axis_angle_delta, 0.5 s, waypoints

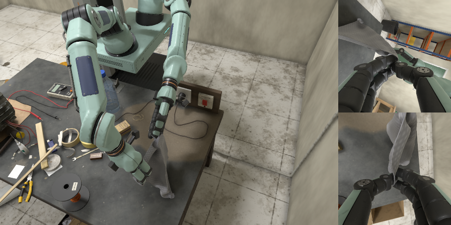R 501 -772 556, 22 13 -97, 96 -20 19, 0, tips 0 -4 175, 15 5 178, -15 4 177. L 503 -640 625, 14 -94 -30, 38 -23 90, 0, tips 0 0 174, 15 -7 179, -15 -8 180. Camera 776 -1067 1305, -30 59 -75, 91 41 -4

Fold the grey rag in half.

right position: 4.1 -1.8 6.4; rotation: -0.84 0.24 0.49 24.8; thumb: 0.0 2.7 -1.7; index: 0.0 -2.3 -1.2; middle: 0.0 -2.4 -1.2
left position: 2.3 -0.3 1.5; rotation: -0.68 0.64 0.36 8.8; thumb: 0.0 -2.5 -1.6; index: 0.0 2.4 -1.3; middle: 0.0 2.6 -1.4
